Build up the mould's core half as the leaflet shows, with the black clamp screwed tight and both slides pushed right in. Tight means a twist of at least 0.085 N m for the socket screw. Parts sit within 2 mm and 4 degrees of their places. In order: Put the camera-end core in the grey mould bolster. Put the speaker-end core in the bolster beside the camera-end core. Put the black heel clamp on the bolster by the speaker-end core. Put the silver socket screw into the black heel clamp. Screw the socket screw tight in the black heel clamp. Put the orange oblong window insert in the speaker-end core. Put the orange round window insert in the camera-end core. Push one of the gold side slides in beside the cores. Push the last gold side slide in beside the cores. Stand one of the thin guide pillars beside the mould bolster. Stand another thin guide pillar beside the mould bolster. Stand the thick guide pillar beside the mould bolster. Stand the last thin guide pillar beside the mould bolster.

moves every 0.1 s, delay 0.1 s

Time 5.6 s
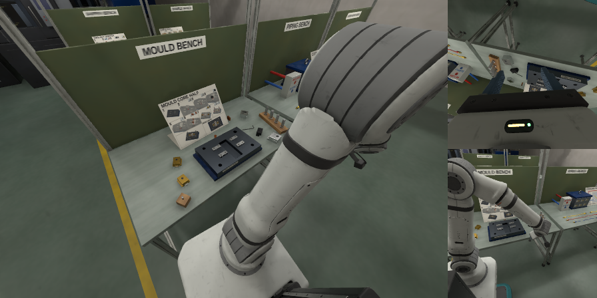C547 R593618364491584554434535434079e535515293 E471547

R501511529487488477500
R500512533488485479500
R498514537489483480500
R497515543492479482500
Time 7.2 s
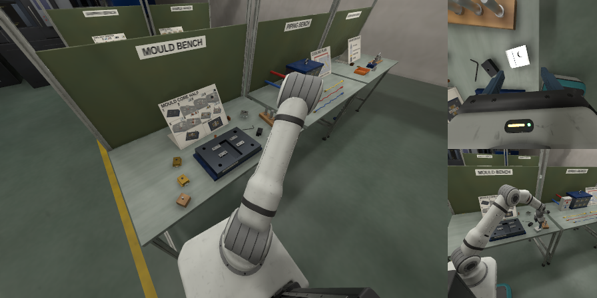C547 R585648435501598518566513426079e548548351 E471547

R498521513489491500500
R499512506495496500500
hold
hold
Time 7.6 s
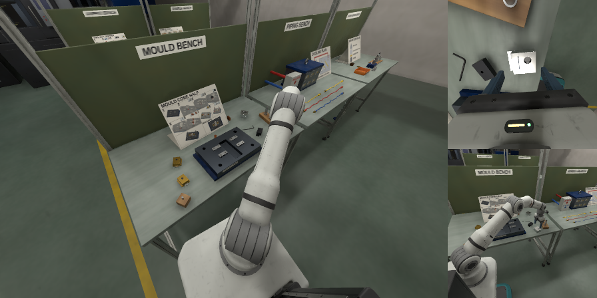C547 R584657442500600500577500436079e550565362 E471547

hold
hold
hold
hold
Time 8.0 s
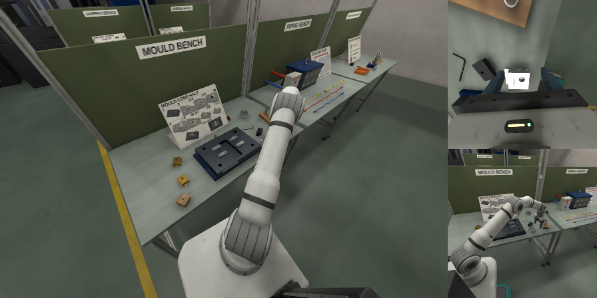C547 R584657442500600500577500436079e550565362 E471547

R497507497500501500500
R493515495500503500500
R491520493499504499500
R492519494500504499500
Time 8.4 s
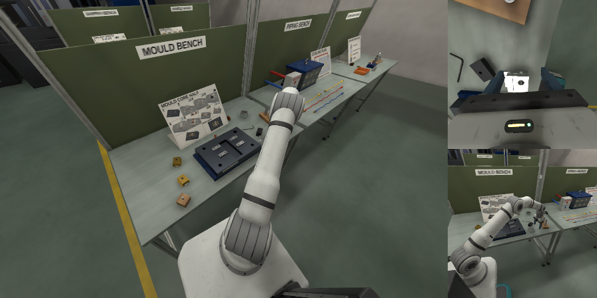C547 R583660441500600500575500434079e549565363 E471547

R495518496500503500500
R497515497
R499510499
hold
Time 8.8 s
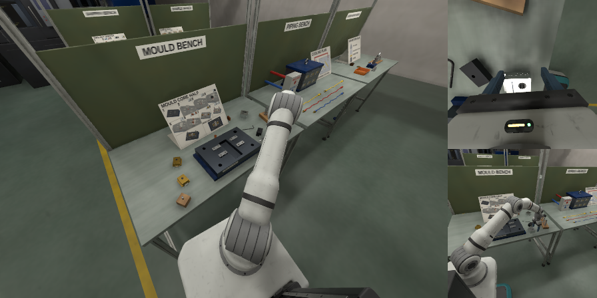C547 R580667439500600500573500431079e548566363 E471547

hold
hold
R499489499
R495479497
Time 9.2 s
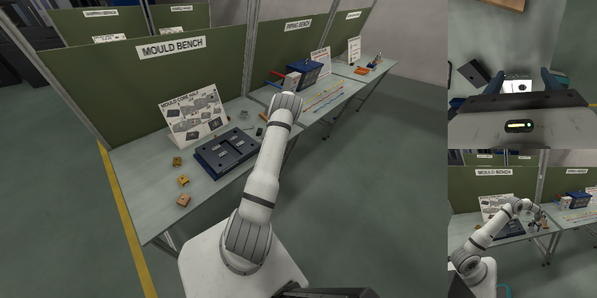C547 R580668439500600500573500431079e549566364 E471547

R484475492500502500500
R475480487500504500500
R478495489
R487508493500502500500
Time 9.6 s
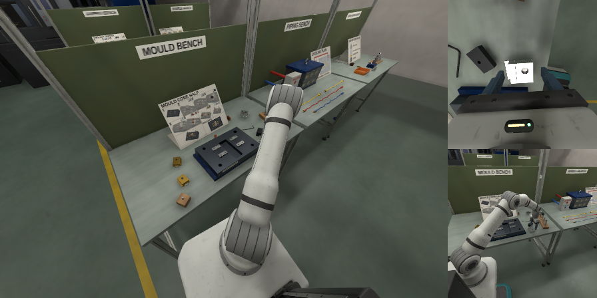C547 R573660436501600500570500429079e545558360 E471547

R495510497
hold
hold
hold
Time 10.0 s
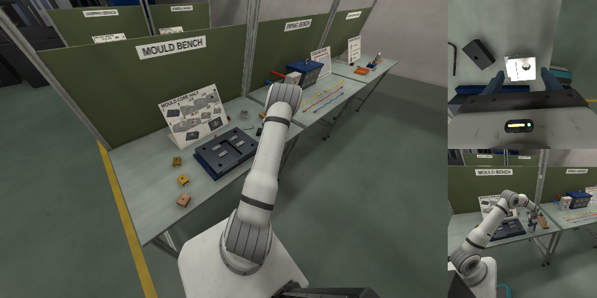C547 R571662434501600500569500428079e543556359 E471547

hold
hold
hold
R500507500
R500513500
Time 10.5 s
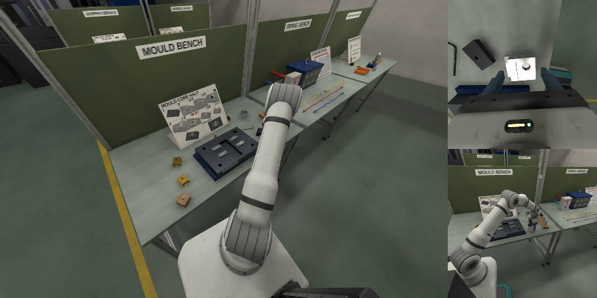C547 R571663434500600500569500428079e543556359 E471547

R500515500
R500512500
R500507500
R500502500
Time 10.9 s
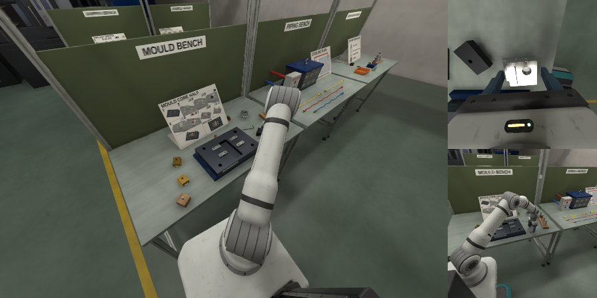C547 R571668434500600500569500428079e544559361 E471547

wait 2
R500500500500500500460
R500500500500500500460
R500500500500500500460
R500500500500500500460
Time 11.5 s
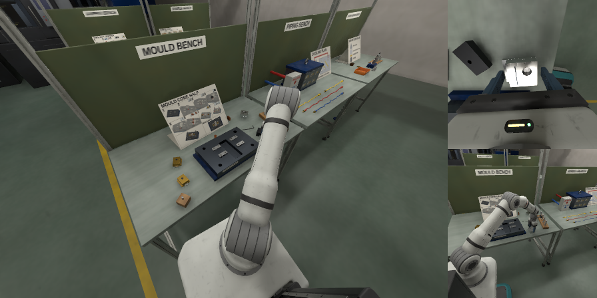C547 R571669434500600500569500428075e544560361 E471547

R500500500500500500460
R500500500500500500490
R500500500500500500490
R500500500500500500490
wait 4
R499488500500499500500
R498476499500497501500
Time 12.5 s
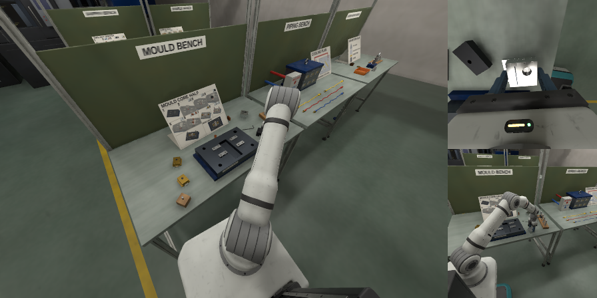C547 R571668434500600500569500428062e544560361 E471547

R493462499501491500500
R489455497501486500500
R485461497500482500500
R485471496500481501500
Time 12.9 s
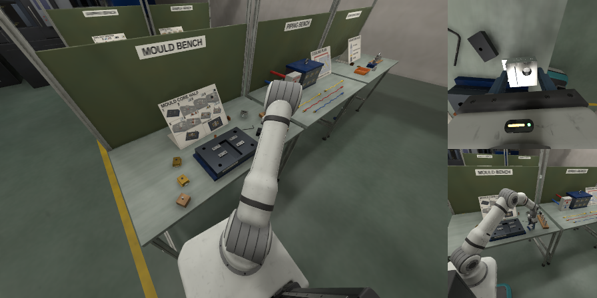C547 R568657433500600500578500437062e541553357 E471547

R485480495500481501500
R485482495500481500500
R485485495500481500500
R485487496500481501500
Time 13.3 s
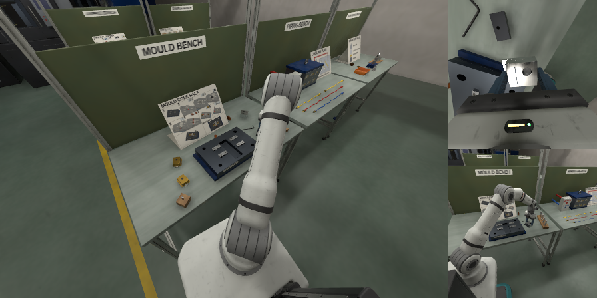C547 R562648432500600500592500461062e537547353 E471547

R485487496500481501500
R485488495500481500500
R485490495500481500500
R485490496500481501500
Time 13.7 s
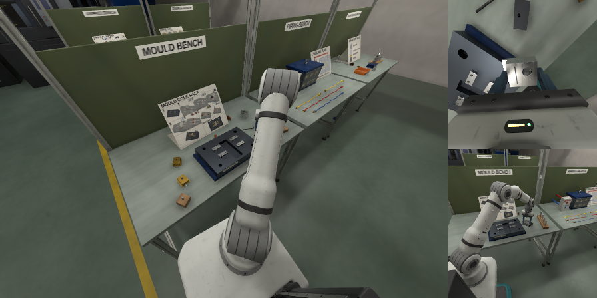C547 R555644430499600499599500488062e534543351 E471547

R485492495500481501500
R484492495500481501500
R485492495500481501500
R485492495500481501500
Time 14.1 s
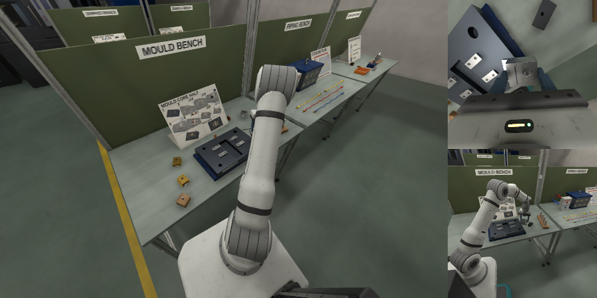C547 R549642428499600499599501517062e531540349 E471547

R485493496501481501500
R485493496501481501500
R485494495500481501500
R485495495500481500500
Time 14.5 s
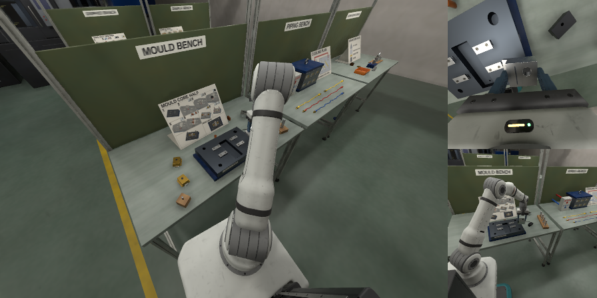C547 R543641427498600499590502544062e528538347 E471547

R484495495500481500500
R485495495500481501500
R485495496500481501500
R485496496500481501500
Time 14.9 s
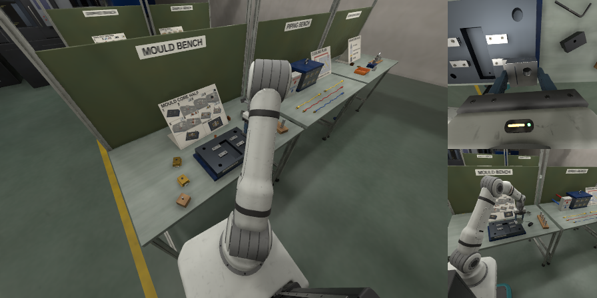C547 R536640425498600498574503567062e525537345 E471547

R485496495501481501500
R485496495501481501500
R485496495500481501500
R485497495500481501500
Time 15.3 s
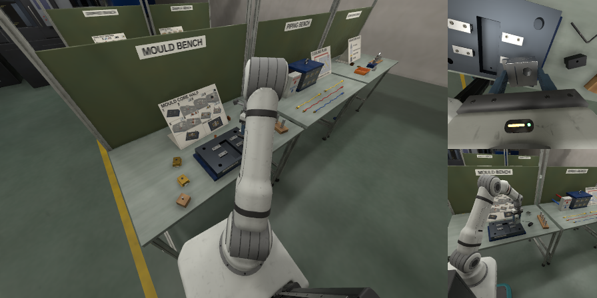C547 R529640423497600498552503586062e522535344 E471547

R485498495500481501500
R485497495501481501500
R485497495501481501500
R485498495500481501500
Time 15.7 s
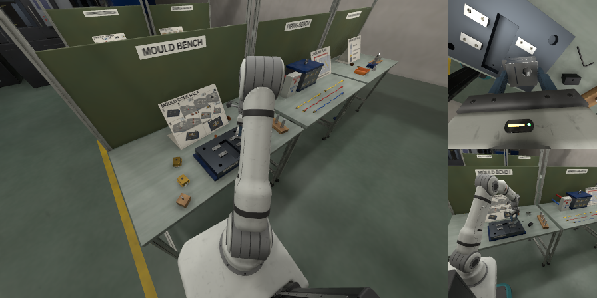C547 R523640421497600497526503597062e519534343 E471547

R485499495500481501500
R485500496501481501500
R485499496501481501500
R485499495500481501500
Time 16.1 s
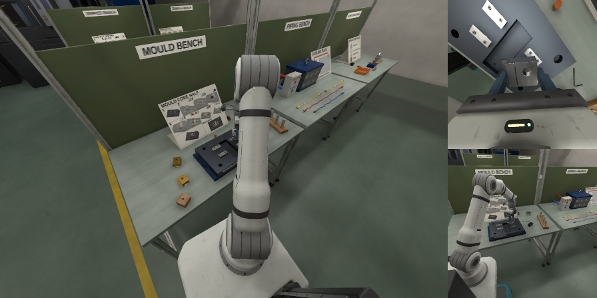C547 R517641420496600497497503600062e517534342 E471547

R486500495500481501500
R485501495501481501500
R485502495501482501500
R485503495501482501500
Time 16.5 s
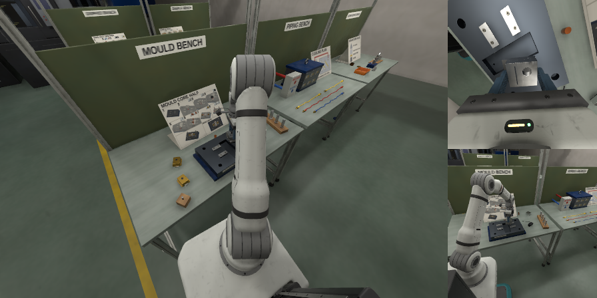C547 R510643418496600497469502595062e514533342 E471547

R485505495500481501500
R486506495500481501500
R489508496501485501500
R492508497501490500500
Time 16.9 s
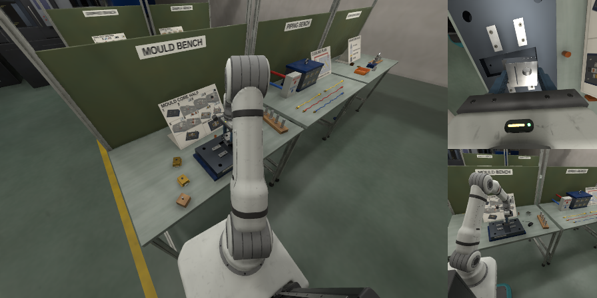C547 R504647416496600496444501583062e511534343 E471547

R496504498500495500500
hold
hold
hold
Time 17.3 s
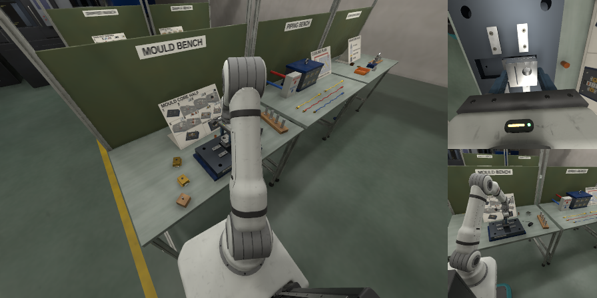C547 R502650415496600496436500577062e510535344 E471547

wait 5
R500496499
hold
hold
R499502500
R498507501501501499500
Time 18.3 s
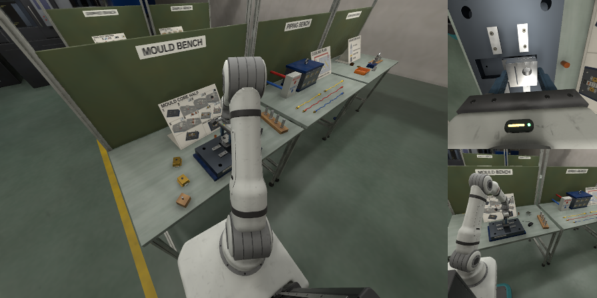C547 R502650415496600496437500577062e510535344 E471547

R498507501
R500503500
R502499500
R502498501
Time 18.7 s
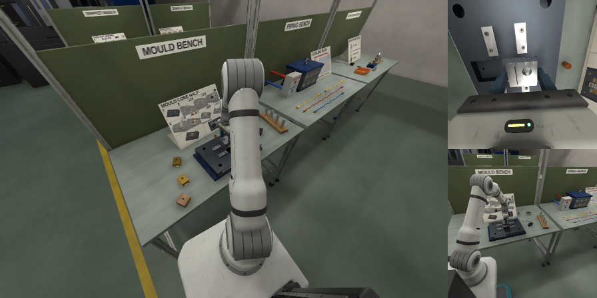C547 R501654416497600497437500578062e509536346 E471547

R501498501
R501500500
R501499499
hold
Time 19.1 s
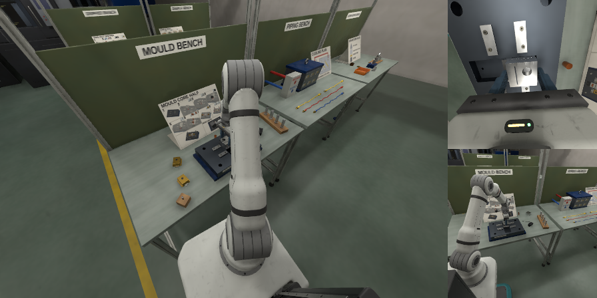C547 R501655416496600497437500578062e509537347 E471547

hold
R500497500501500499500
R500499499502500498500
R500500499502500497500
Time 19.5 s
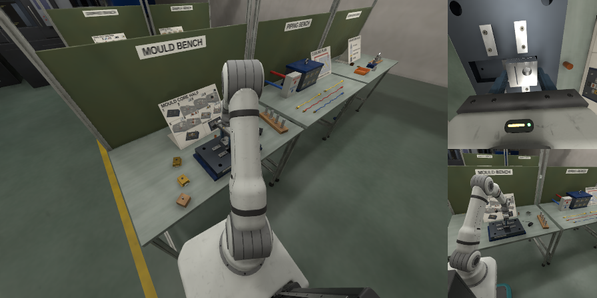C547 R501655416497600497437500578062e509537346 E471547

R499500499502500497500
R498503500502500498500
R498505501
R499504501
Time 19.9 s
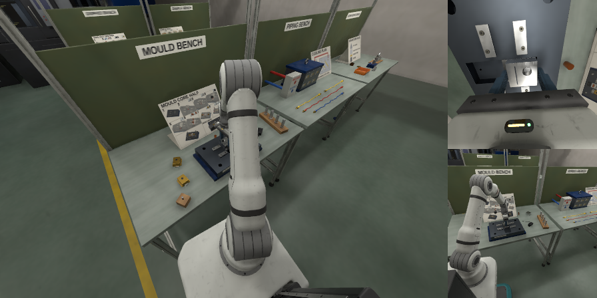C547 R501657416500600501437500578062e508537346 E471547

R499501501
R499499500
R500498500
R500498500
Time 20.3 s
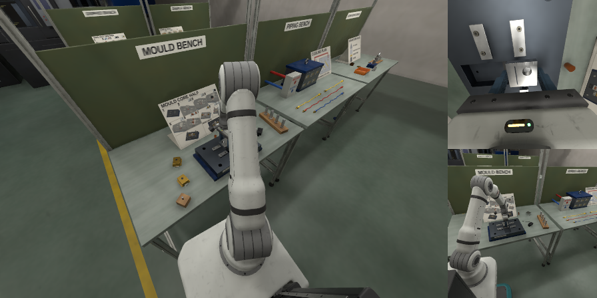C547 R500659417501600501437500578062e507539348 E471547

hold
R500497499
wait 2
R501500499500500500512
hold
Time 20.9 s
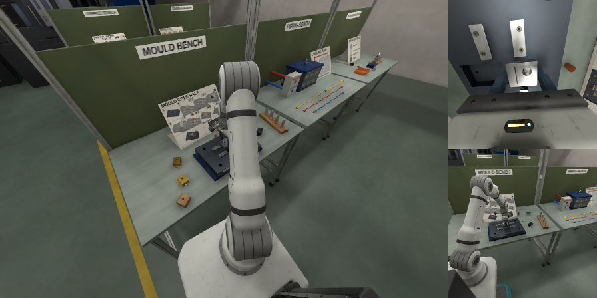C547 R500660417501600501437500578062e507539348 E471547

hold
hold
hold
hold
R500500499
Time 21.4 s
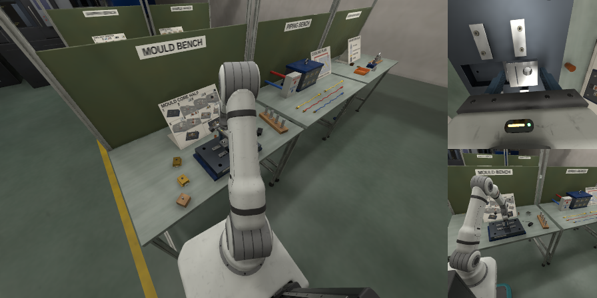C547 R500660417501600501437500578074e507539348 E471547

hold
hold
R500500500
hold
hold
hold
R500500500
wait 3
R500486500
R500472500
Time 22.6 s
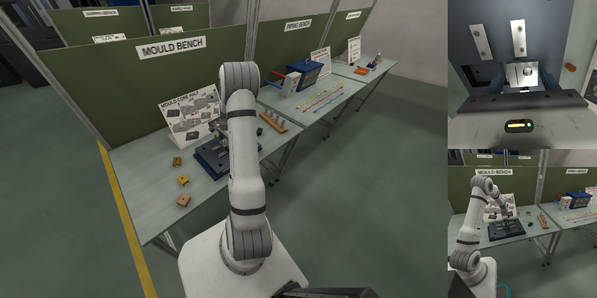C547 R500660417501600501437500578074e507539348 E471547

R500463500
R500466500
R500478501
hold
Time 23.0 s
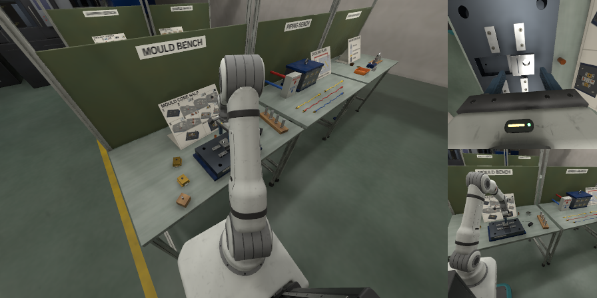C547 R500646417501600501437500578074e508533342 E471547

hold
hold
hold
hold
B495500495
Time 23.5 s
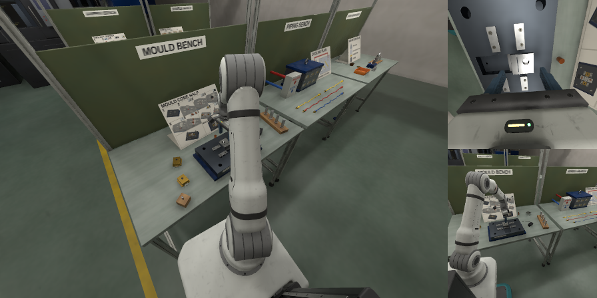C547 R500645417501600501437500578074e508533341 E471547

B488500486
B479501474
B470501461
R502499499 B462500450
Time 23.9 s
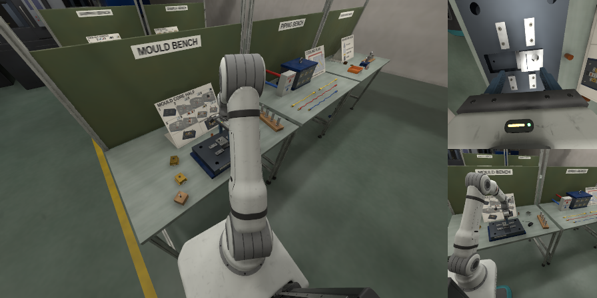C547 R500645417501600501437500578074e507533342 E471547

B455501438
B449501425
R501500500 B445501415
R501500500 B442502406
